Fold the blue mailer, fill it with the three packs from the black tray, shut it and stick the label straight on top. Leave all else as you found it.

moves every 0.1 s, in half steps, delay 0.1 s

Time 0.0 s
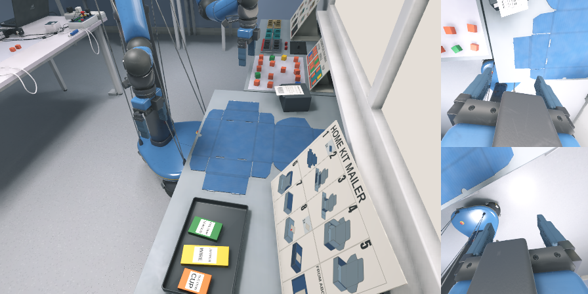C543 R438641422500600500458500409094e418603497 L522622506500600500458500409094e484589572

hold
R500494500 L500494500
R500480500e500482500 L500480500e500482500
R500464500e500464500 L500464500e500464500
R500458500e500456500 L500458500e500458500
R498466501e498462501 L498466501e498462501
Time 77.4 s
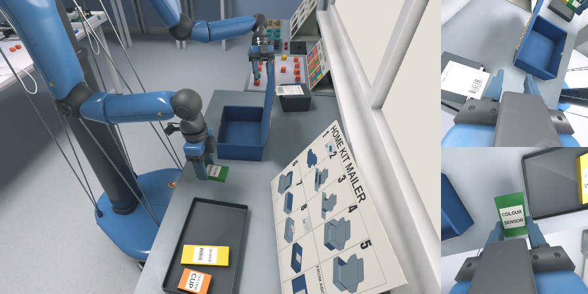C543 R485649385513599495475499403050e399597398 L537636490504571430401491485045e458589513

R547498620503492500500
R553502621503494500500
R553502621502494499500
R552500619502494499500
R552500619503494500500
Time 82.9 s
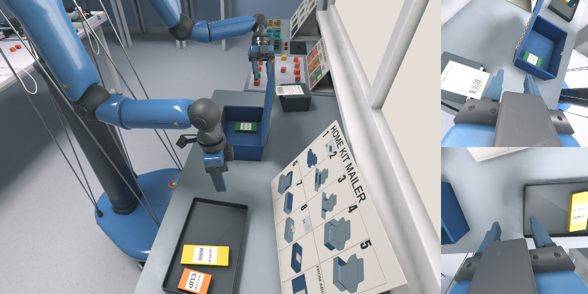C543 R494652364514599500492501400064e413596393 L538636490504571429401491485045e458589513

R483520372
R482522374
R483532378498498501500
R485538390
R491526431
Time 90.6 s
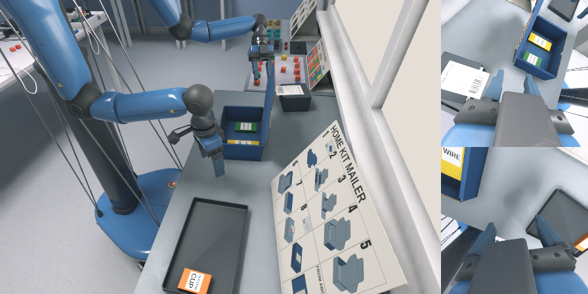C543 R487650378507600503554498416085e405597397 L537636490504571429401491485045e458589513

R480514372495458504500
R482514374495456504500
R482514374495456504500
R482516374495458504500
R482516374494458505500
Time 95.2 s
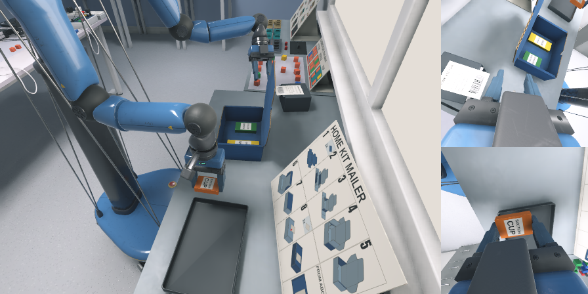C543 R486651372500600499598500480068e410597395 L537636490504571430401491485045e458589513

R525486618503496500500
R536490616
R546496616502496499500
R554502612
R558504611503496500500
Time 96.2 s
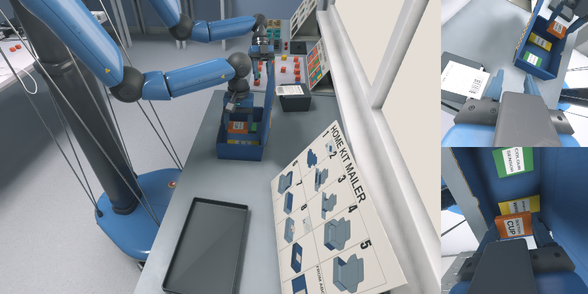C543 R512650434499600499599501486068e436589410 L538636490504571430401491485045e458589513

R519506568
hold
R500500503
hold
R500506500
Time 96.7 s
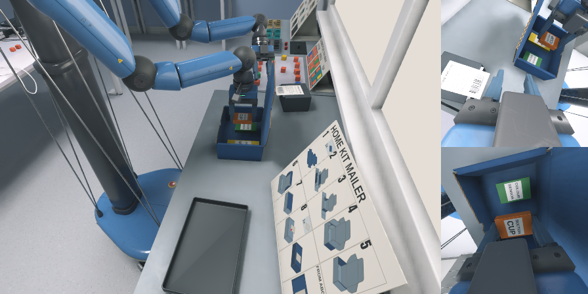C543 R514651443500600500599500487068e440587413 L537636490504571430401491485045e458589513

R502540499
R505572496
R504578499
R503566500
R500546500
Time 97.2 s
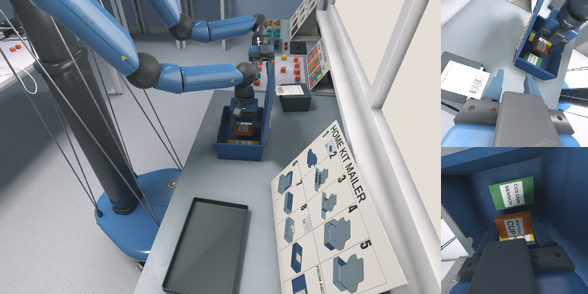C543 R515668442499600500599501487068e444585415 L538636490504571430402491485045e458589513

R500528500502500499514
R500516500502500499509
R500506500
R500502500
hold
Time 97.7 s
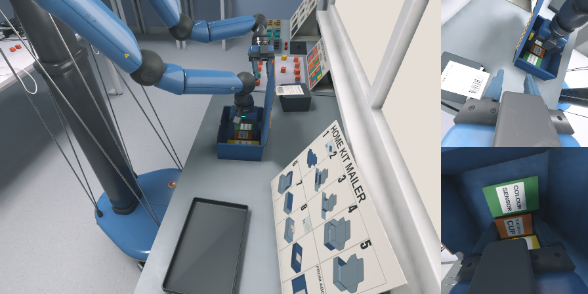C543 R515672442500600500599500487077e446584415 L538636490504571430401491485045e458589513

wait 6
R500498500
hold
hold
hold
R499468498
R499436498
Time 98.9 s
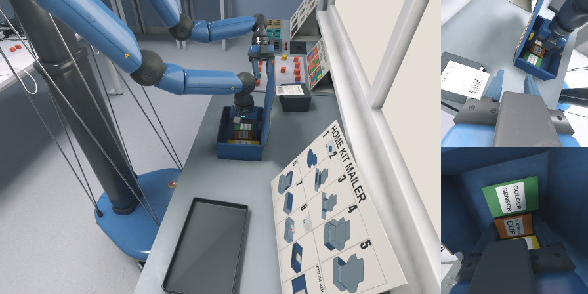C543 R515671442500600500599500487077e444584415 L538636490504571430401491485045e458589513

R499428498
R499428496
R495428473503502500500
R491432447506504500468
R487454419511508501500
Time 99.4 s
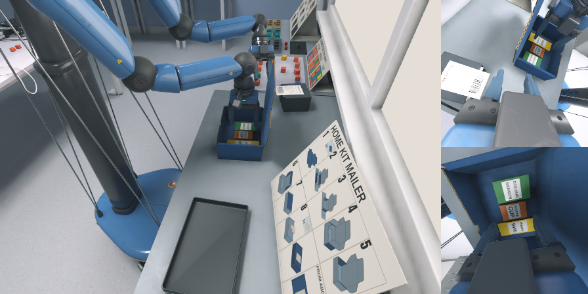C543 R514651438501600502599500486077e438589410 L538636490504571429401491485045e458589513

R482472399518512500500
R480482391521514500500
R482482389520516499500
R484480392518514500500
R491478400518514500500
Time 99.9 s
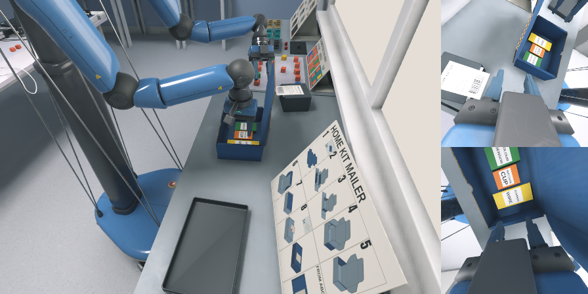C543 R510643410503598520597502474045e428593397 L538636490504571430401491485045e458589513

R516474418520514499500
R545470435520514499500
R575466452518514500500
R588466464518514500500
R558476482
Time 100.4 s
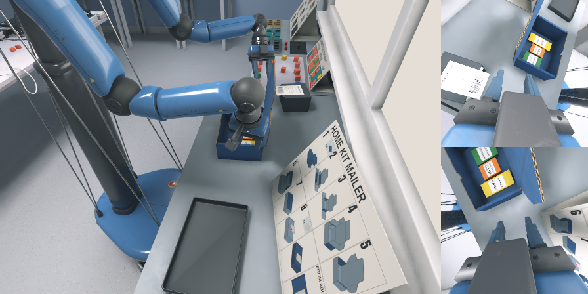C543 R521635391507592537592508463045e442587387 L537636490504571430401491485045e458589513

R519490494
hold
hold
R498500501
hold
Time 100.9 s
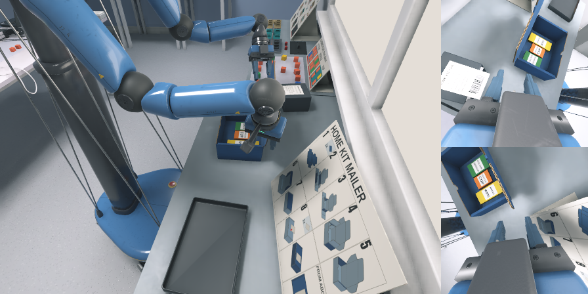C543 R526633390508591540592509461045e444586387 L537636490504571430401491485045e458589513

R504502520 L500502479
R506504556 L497504444
R503502568500504500461 L495502433500496500460
R500500555500506500500 L493498448500492500460
R496498532500516500500 L490496469502484499460
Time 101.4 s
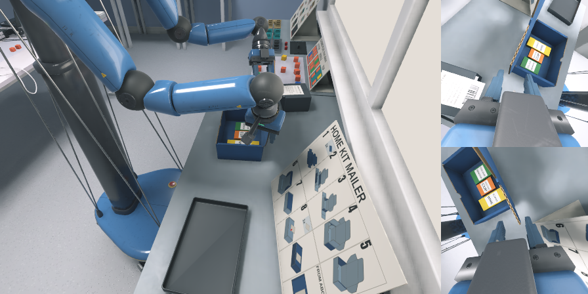C543 R527634401509592539591509459045e443587391 L537637479505571430402491483045e454591508

R489498518499532498500 L484498485503468497500
R483498514496548498500 L480500488503452497468
R481498527496560498500 L473498478504440499500
R481498530494570500500 L474500475507430499500
R482498528494574500500 L475502477504426499500
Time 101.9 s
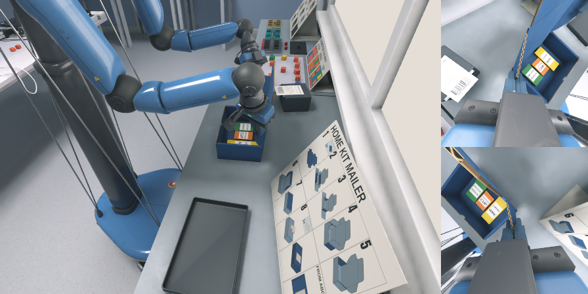C543 R523634405524593528565506425007e429593396 L533636475535574442418494443002e429597504

R489498528496572501500 L479502476504430499500
R494500526496566501500 L488502476506436500500
R498502525494562500500 L489502478506440500500
R497502524496558495500 L490504479503442497500
R494504524495554491500 L489506481501446492500
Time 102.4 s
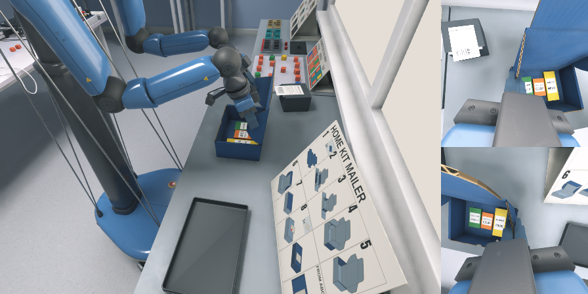C543 R521633412535594503505501400007e422595401 L528636469563575479470499405002e415597506

R486508517496540480500 L484508487499462480500
R478512511497518469500 L479514497494480468500
R473516505496506464500 L476516502494494463500
R473518502496502464500 L476516502496498464500
R474520501496500464500 L479516503497498466500
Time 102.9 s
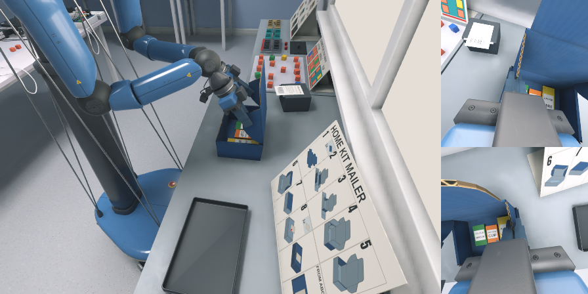C543 R516636416557582489481501402007e404597399 L523639468583555494493498400002e406595514

R479520500497498466500 L483518501497500469500
R483520501498498470500 L487518503497500471500
R486520502498500473500 L490518503498498473500
R484520500497502471500 L488518502498498473500
R484522500495502470500 L490518503497498471500
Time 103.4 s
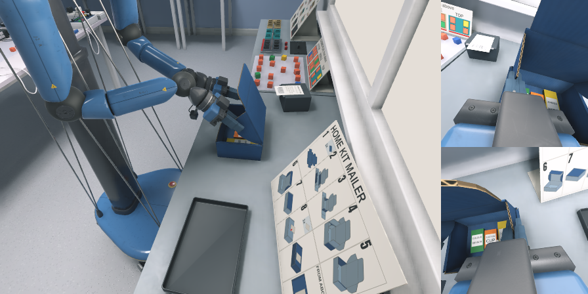C543 R511641416578561487482503402007e390596393 L518644468596528492493497400002e404595517

R484524500497500469513 L490518503497498471500
R487518500499498480500 L494512500497498481500
R491508502 L499504498499500493500
R488498502501500504500
R477490501502500514500
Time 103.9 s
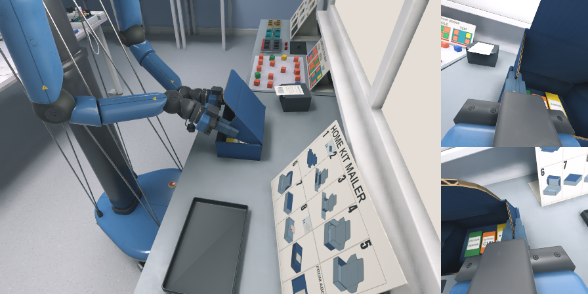C543 R508645417588546486483504402011e387596391 L516647468599510491492496400002e408595515

R463480503503502529500
R451474505505500540500 L500498500
R460470490494484539500
R477470464479466531500
R495468451473456523500
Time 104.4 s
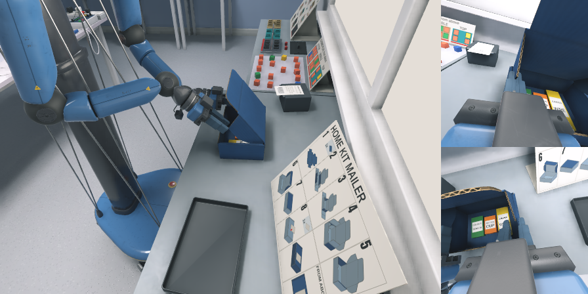C543 R498638415572569491490497401020e381595390 L516647468599511491492496400002e407595515

R515460456474452519500
R530456461475448516500
R539450472475442514500
R542440488476434512500
R544434505478428508500
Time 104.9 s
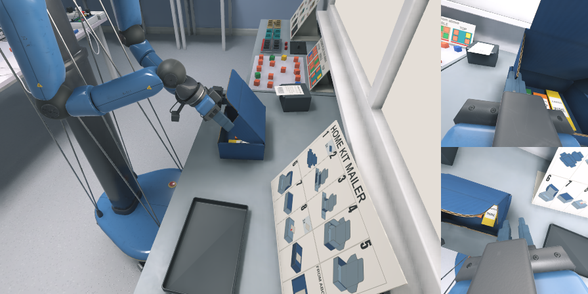C543 R504626405560580506541476412020e393597398 L516647468599511491492496400002e407595515

R539438522479424503500
R531448537480424498500
R522460550482424494500
R516472565485432492540
R512480579489444491500
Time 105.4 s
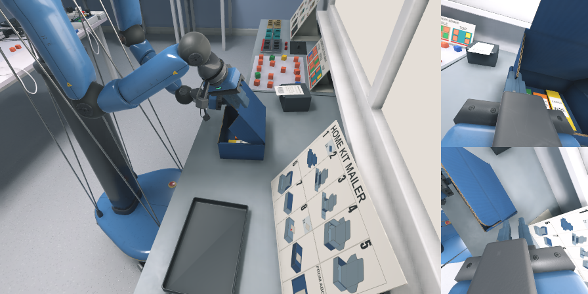C543 R513612414547583530587463467020e413596398 L517647468599511491492496400002e407595515

R508484593494462492500
R507486604
R507490613
R508494614502500499500
R506498587
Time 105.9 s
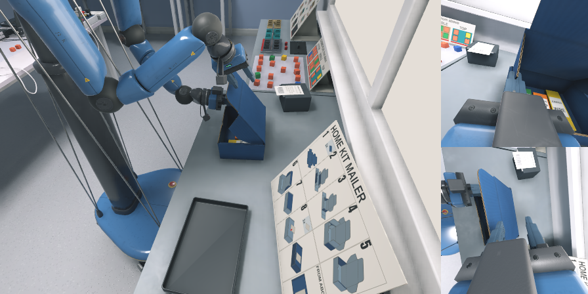C543 R515608443543582537590458488060e421595404 L517647468599511491492496400002e407595515

R503500540
hold
hold
hold
hold
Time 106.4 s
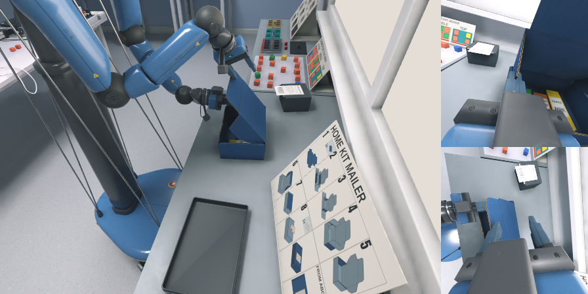C543 R516608451544582537590458488060e422594405 L517647468599511492492496400002e407595515

L500498500
hold
hold
R498506501
R497512503
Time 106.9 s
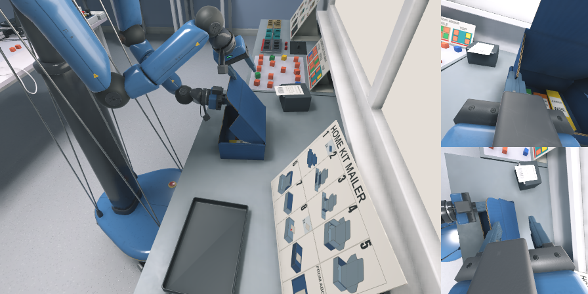C543 R516608451544582537590458488060e422594405 L517647468599511491492496400002e407595515

R491516502500500503500 L500498500
R483518501500500506500
R477528504501500510500
R476540502502500514500
R480550501501500517500
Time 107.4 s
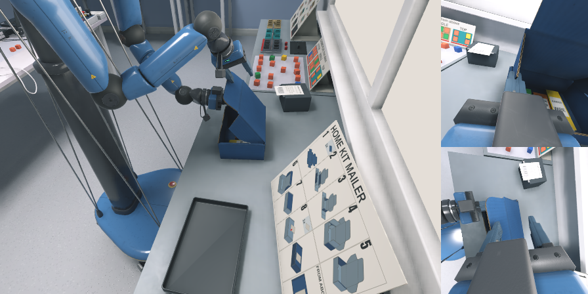C543 R512613452539584538592462488059e420595404 L516647468599510491492496400002e408595515

R484554500501500517500
R486558502501500517500
R488560502501500517500
R502556499501500517500
R513550497502500514500
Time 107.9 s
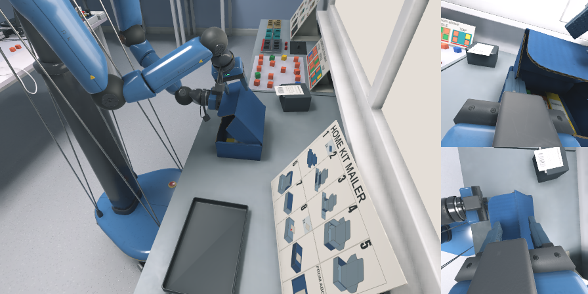C543 R509627452526588539597477487059e421595405 L516647468599510491491496400002e408595515

R522540495 L501498502
R523528496500500503493
R521518497500500500500
R516512497
R509508498
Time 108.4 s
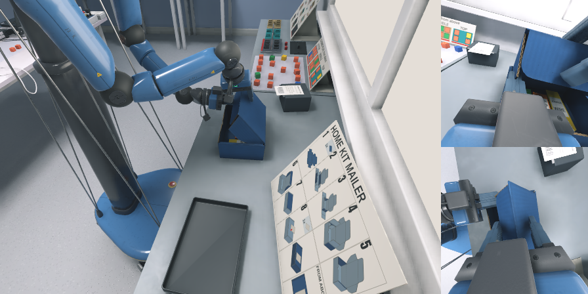C543 R515635451521589540598483487059e427593405 L517647468599511492492497400002e407595515

hold
hold
hold
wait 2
L499496498497500497516
hold
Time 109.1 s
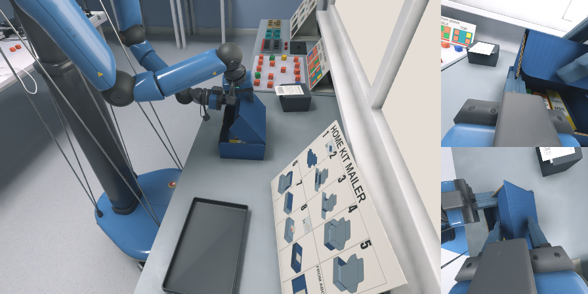C543 R516635451521589540598482487053e427593405 L517647468599512492492497400002e408595515

hold
hold
hold
hold
R498502501 L487502503503504500500
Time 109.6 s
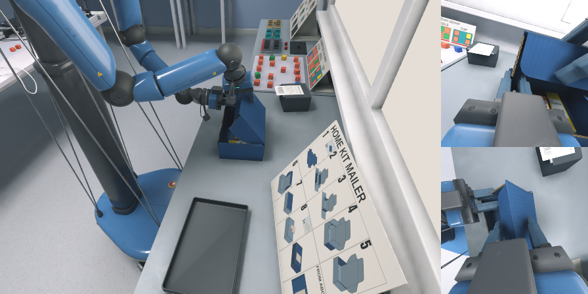C543 R516636451522589540598482487054e427593405 L516647468599510492492496400018e408595515

R498502504 L467502504507510502500
L448502507508510506500
R498502504 L438504511505506512500
L451506523503502519500
L478510539502500524500
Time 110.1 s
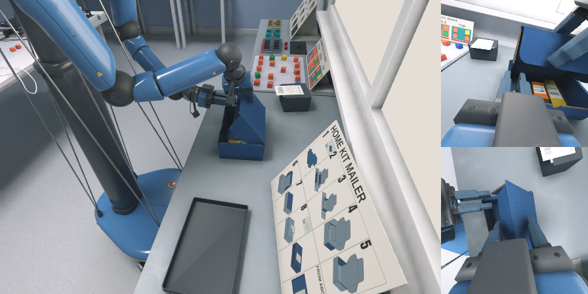C543 R515636451522589540598482487054e427593405 L504648471597520487486500401018e399592525

L500514537503500521500
L513524518502500512500
R498504501499502496500 L514524504501500504500
R493510501499502490500 L508512501
R487518503497500481500
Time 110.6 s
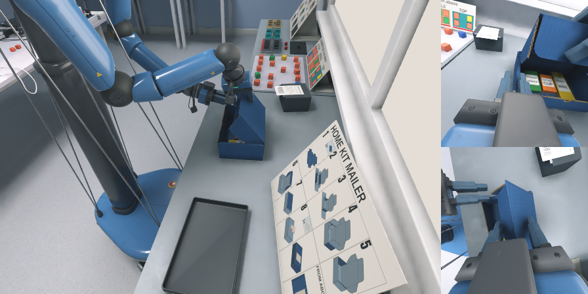C543 R515636452525588539597478486054e424594405 L506652476595530487486500401018e395591522

R483524501495500473500
R481532503496500467500
R481536503494500463500
R483538501494500463500
R480540501497500469500
